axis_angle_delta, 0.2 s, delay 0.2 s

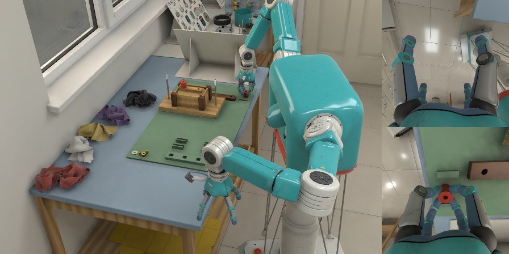R 160 -577 35, 1 0 -100, 38 -93 0, 21, tips 0 -17 123, 18 0 123, 0 17 123, -17 0 123. L 384 397 217, 0 0 -100, 51 -86 0, 126, tips 0 73 123, 73 0 123, 0 -73 123, -73 0 123. Base. Camera 460 1419 1224, -1 -82 -57, -100 5 -6

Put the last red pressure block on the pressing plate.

right position: 0.1 0.0 2.6; gripper: 0.6; thumb: 0.0 1.5 -0.8; index: -1.9 0.0 -1.0; middle: 0.0 -2.2 -1.2; ring: 1.8 0.0 -1.0
base: 0.0 0.0 0.0
